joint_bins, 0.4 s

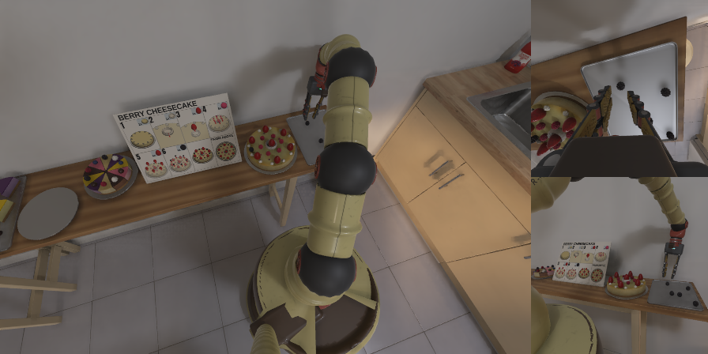R joints 38 45 20 57 5 66 -16, 615 -421 75, -6 15 -99, -42 -90 -11, 32. Torso joints 250. Base. Camera 37 153 865, 43 -24 -87, -49 -87 0

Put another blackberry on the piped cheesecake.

128 133 129 126 128 125 128 62 128 128 128 128
